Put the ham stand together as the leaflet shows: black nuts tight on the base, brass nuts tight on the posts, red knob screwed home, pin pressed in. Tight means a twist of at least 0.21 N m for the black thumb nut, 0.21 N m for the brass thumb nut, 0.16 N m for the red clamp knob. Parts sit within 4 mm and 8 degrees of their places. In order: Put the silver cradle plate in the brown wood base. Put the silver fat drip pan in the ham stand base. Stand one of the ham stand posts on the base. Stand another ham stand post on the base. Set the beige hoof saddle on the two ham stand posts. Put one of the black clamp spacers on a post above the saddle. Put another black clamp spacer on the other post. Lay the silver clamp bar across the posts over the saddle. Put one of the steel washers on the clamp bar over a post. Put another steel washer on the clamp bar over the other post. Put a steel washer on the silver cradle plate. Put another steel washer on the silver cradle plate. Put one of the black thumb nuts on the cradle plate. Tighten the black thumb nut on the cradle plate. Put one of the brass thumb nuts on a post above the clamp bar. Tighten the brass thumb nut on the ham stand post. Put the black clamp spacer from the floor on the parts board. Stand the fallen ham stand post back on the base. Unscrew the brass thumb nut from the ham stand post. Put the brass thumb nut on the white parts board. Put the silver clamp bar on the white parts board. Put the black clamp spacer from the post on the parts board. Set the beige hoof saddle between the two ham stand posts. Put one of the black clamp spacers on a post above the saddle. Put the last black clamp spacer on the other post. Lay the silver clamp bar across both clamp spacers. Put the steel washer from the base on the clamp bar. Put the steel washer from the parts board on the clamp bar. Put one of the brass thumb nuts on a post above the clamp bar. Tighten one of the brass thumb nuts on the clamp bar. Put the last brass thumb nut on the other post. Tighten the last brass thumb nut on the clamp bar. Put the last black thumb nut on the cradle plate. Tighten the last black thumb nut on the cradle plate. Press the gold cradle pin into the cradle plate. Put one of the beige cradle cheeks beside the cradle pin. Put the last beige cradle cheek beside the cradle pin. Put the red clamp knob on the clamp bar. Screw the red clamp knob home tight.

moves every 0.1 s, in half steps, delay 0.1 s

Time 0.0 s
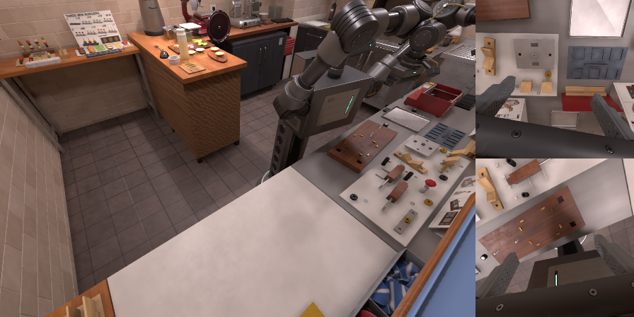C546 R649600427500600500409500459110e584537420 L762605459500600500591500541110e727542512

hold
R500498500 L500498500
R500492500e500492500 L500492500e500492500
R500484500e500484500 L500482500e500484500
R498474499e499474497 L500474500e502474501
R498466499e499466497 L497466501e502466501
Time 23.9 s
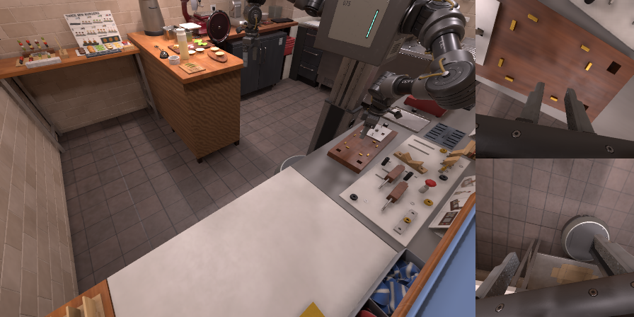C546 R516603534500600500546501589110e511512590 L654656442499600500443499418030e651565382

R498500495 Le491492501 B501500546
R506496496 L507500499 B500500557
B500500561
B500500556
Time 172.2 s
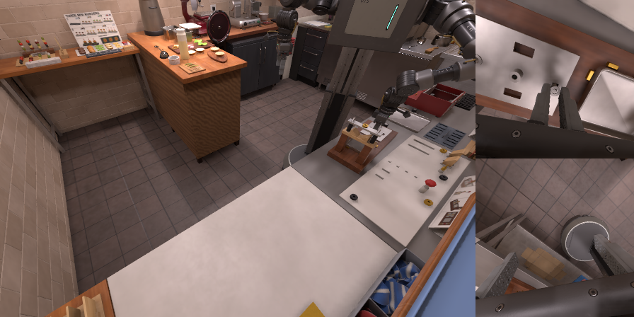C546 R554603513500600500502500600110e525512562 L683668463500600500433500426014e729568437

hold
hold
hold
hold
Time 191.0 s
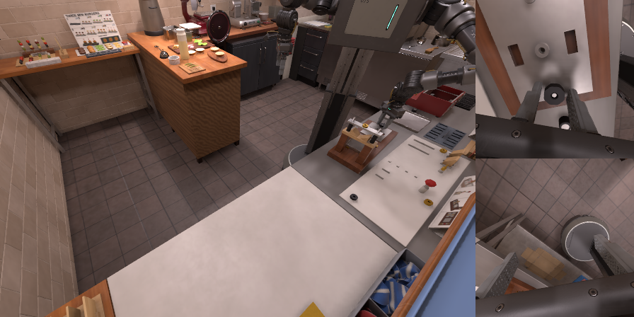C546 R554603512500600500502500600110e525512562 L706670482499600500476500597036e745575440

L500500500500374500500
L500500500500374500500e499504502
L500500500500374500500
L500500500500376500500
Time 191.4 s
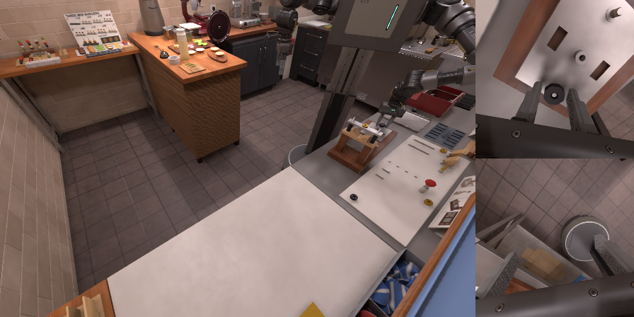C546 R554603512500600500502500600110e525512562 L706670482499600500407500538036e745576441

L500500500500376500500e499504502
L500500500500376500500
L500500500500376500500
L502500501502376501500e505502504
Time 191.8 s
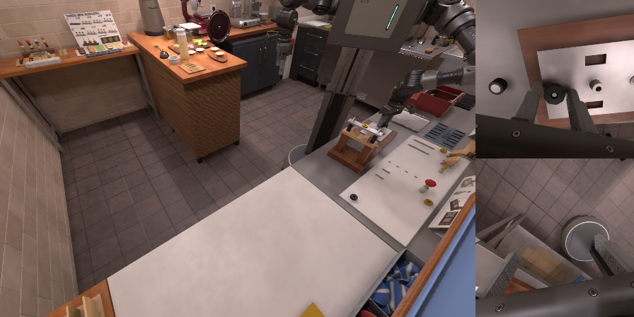C546 R554603512500600500502500600110e525512562 L705670482500600499410499456036e745576441

L502500501500374500500
L500500500500374500500
L500500500500374500500
L500500500502374501500e506502502
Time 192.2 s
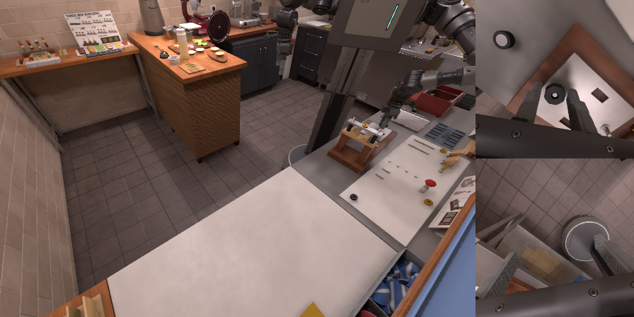C546 R554603512500600500502500600110e525512562 L706670482500600499472499404036e746577442

L500500500502376501500
L500500500500376500500
L500500500500402500463
L499500502500446500500
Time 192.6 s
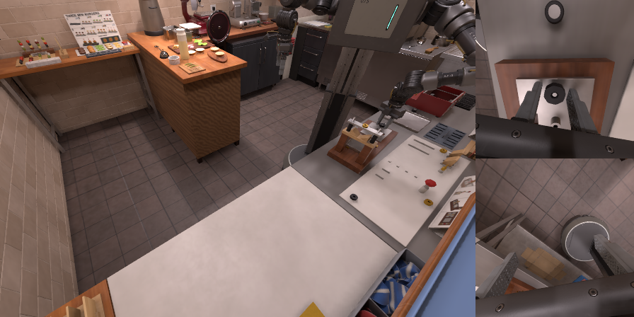C546 R554603512500600500502500600110e525512562 L706670482500600500553500415036e747578442

L500500500500482500500
hold
L500500500500526500500
L500500500500570500500e495492496
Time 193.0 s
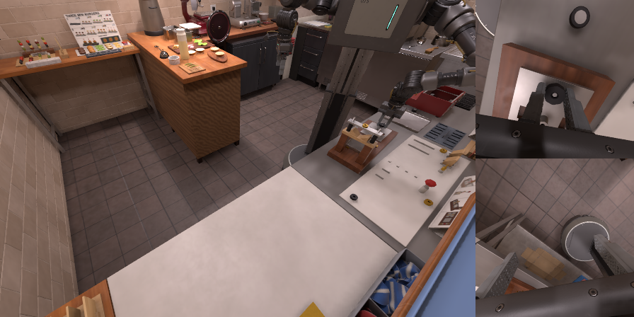C546 R554603512500600500502500600110e525512562 L706670482500600500572500431026e747578442

L500500500500606500500
L500500500500622500500
L500500500500624500500
L500500500500624500500e494494498
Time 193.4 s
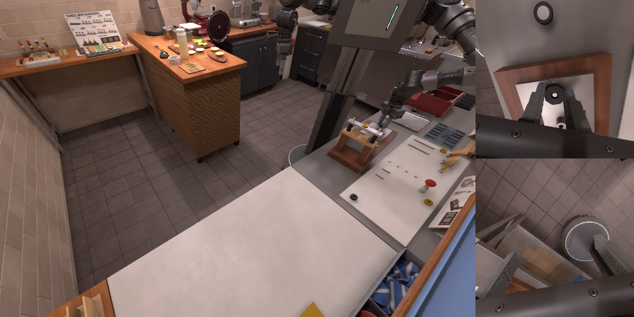C546 R554603512500600500502500600110e525512562 L706670482500600500521500402026e747577442

L500500500500624500500
L500500500500624500500
L500500500500624500500
L500500500500626500500e493494495
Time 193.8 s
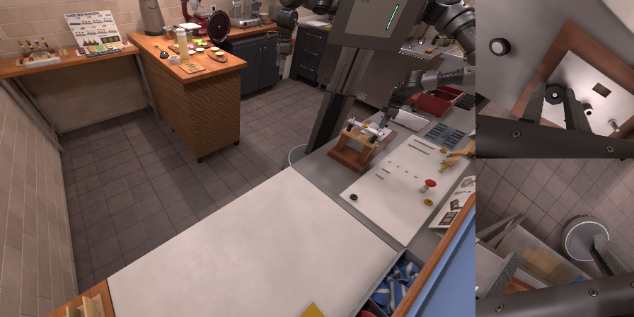C546 R554603512500600500502500600110e525512561 L706670482500600500442500419026e746577441

L500500500500624500500
L500500500500626500500
L500500500500624500500
L500500500500626500500e495494496
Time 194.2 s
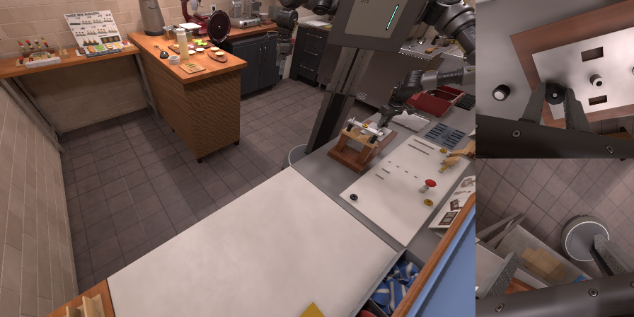C546 R554603512500600500502500600110e525512562 L706670482500600500401500489026e745576441

L500500500500624500500
L500500500500624500500
L500500500500624500500e495494496
L498500499500624500500
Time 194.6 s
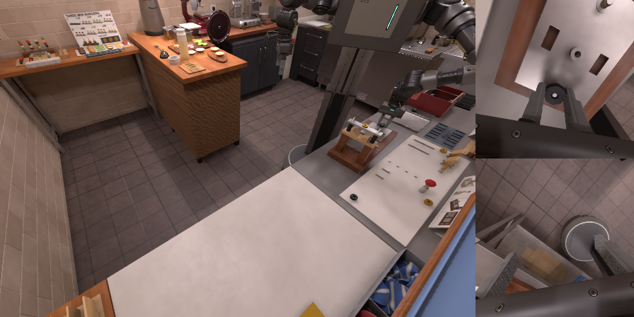C546 R554603512500600500502500600110e525512562 L706670482500600500426500567026e745575441

L498500499500626500500
L498500499499626502500e495492496
L498500499500624500500
L500500500500624500500
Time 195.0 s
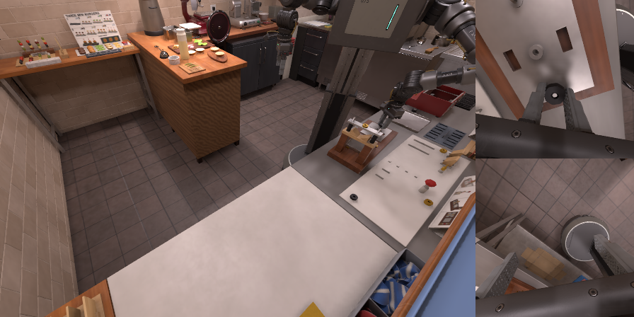C546 R554603512500600500502500600110e525512562 L706670482500600500500500600026e743574440

L500500500500624500500
L500500500500626500500
L500500500500624500500
L500500500500624500500e494494498
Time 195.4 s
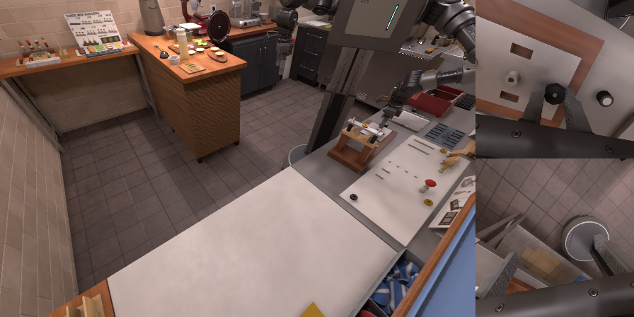C546 R554603512500600500502500600110e525512562 L706670482500600500574500567026e742573439

L500500500500598500500
L500500500500556500500
hold
hold
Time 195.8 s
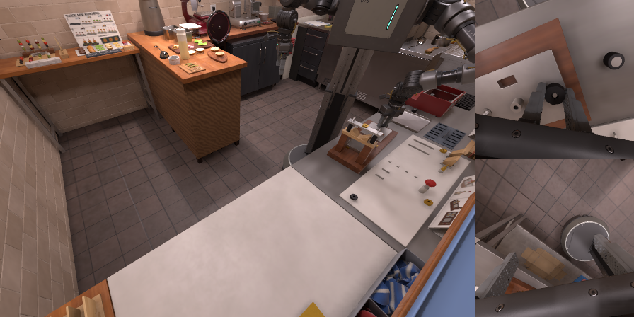C546 R554603512500600500502500600110e525512562 L706670482500600500600500509026e742572439

hold
L500500500500500500514
L500500500500500500510
hold
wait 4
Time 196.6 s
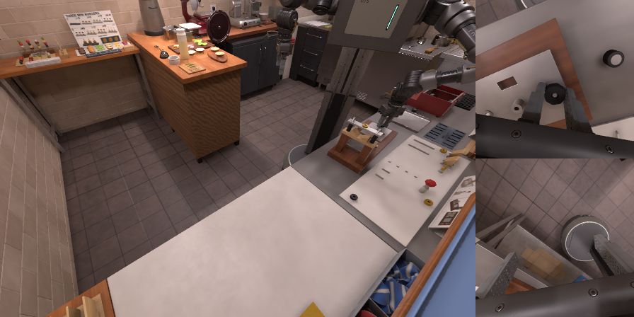C546 R554603512500600500502500600110e525512562 L706670482500600500600500507035e742573439

hold
L499500502500476500500
L499500502500430500500
L500500500500394500500e504502502
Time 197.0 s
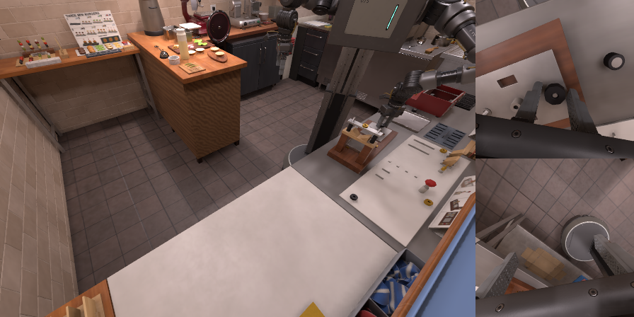C546 R554603512500600500502500600110e525512562 L706670482500600500598500517036e742573439

L500500500500378500500
L500500500499376502500
L500500500499376502500e506504502
L502500501500374500500
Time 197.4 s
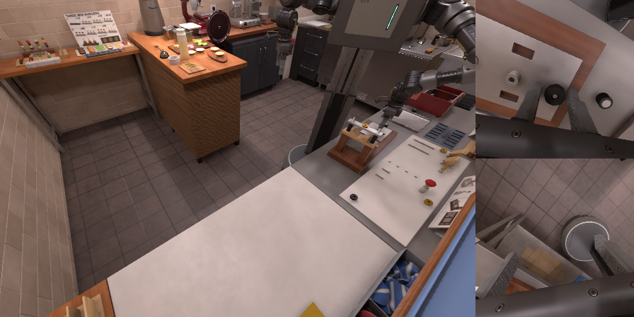C546 R553603512500600500502500600110e525512561 L705670482500600500556501583036e743574440

L500498500500374500500
L500500500500376500500
L500500500500376500500e506504500
L500500500500376500500
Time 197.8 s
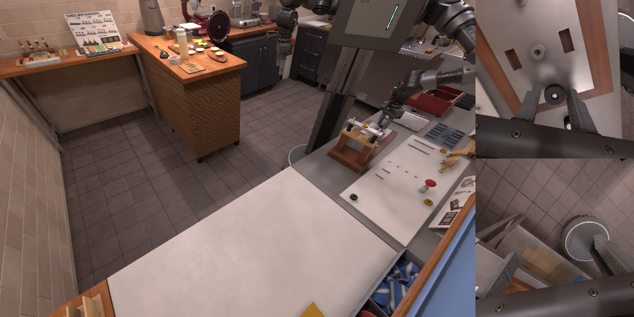C546 R553603512500600500502500600110e525512562 L705670482500600500476500597036e744574440

L500500500500374500500
L500500500500376500500e504504502
L500500500500376500500
L500500500500376500500
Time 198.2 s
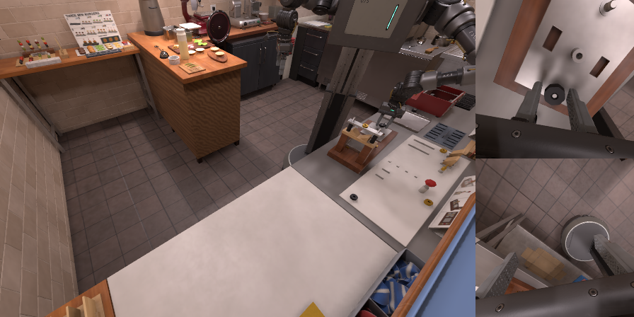C546 R554603512500600500502500600110e525512562 L706670482500600500412500547036e745575441

L499500502500376500500e504504502
L502500501500376500500
L500500500500374500500
L500500500500376500500e504504502
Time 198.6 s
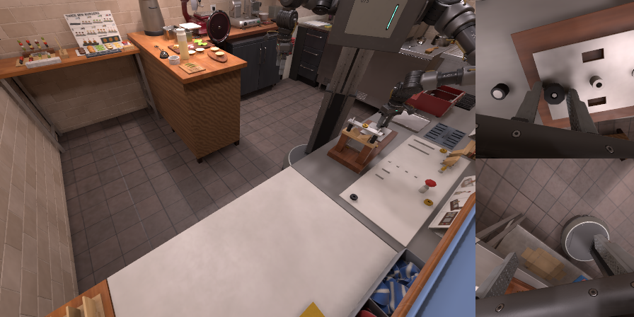C546 R554603512500600500502500600110e525512562 L706670482500600500406500466036e746576441

L500500500500376500500
L500500500500376500500
L500500500500374500500e504504502
L500500500500374500500
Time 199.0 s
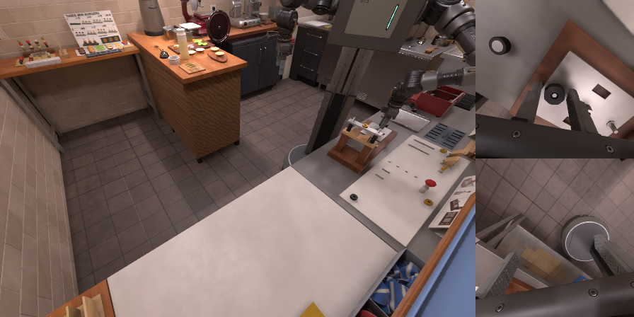C546 R553603512500600500502500600110e525512561 L705670482500600500462500407036e747577442

L500500500500376500500
L502500501500376500500e504504502
L500498500500376500500
L500498500500402500463
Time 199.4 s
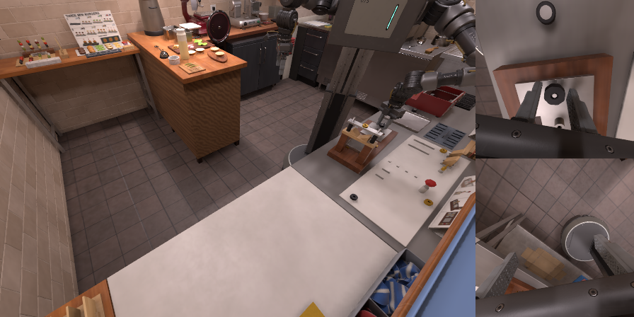C546 R554603512500600500502500600110e525512562 L706670482500600500544500410036e747578442

L499500502500446500500
L500500500500482500500
L500500500
hold
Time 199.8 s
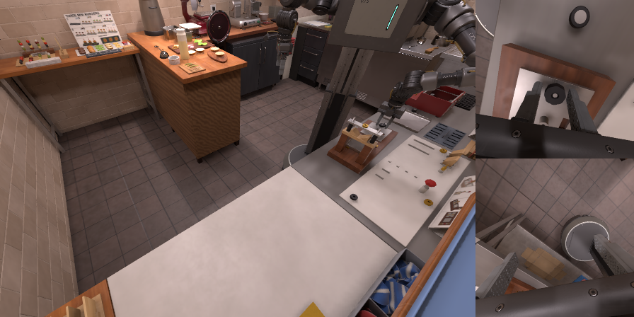C546 R554603512500600500502500600110e525512562 L705670482500600500572500430036e747579442

hold
hold
hold
L500500500500524500500
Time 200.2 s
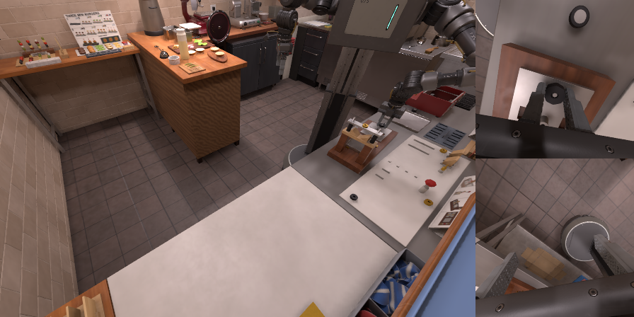C546 R554603512500600500502500600110e525512562 L706670482500600500572500430026e748579442

L500500500500570500500e497494497
L500500500500606500500
L500500500500622500500
L500500500500624500500e497494497
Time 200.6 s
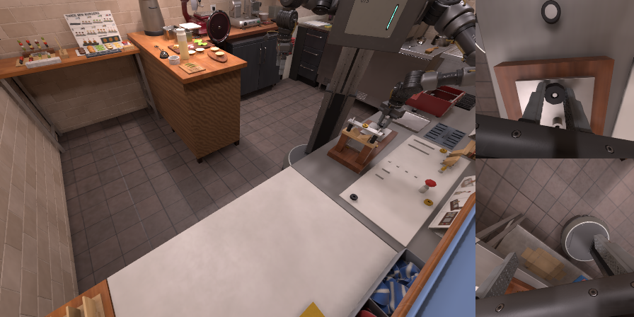C546 R553603512500600500502500600110e525512562 L706670482500600500531500405026e747578442

L500500500500626500500
L500500500500624500500
L500500500500624500500e495496496
L500500500500624500500
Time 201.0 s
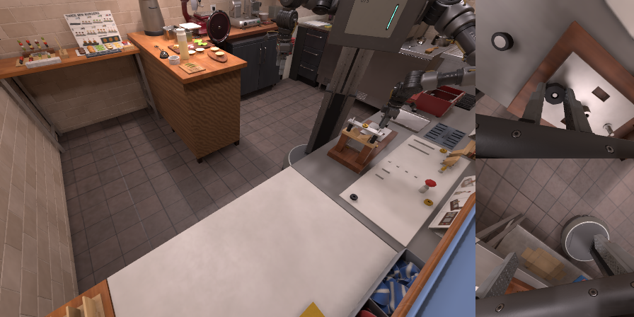C546 R554603512500600500502500600110e525512561 L706670482500600500450500413026e747577442

L500500500500626500500
L500500500500626500500e494494498
L500500500500624500500
L500500500500626500500
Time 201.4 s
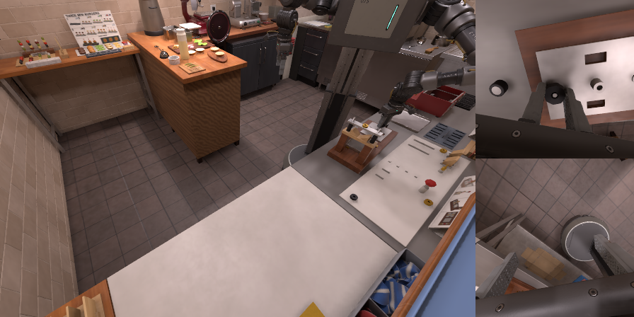C546 R554603512500600500501500600110e525512562 L706670482500600500402500479026e746576441

L500500500500626500500e494494498
L500500500500626500500
L498500499500624500500
L498500499500624500500
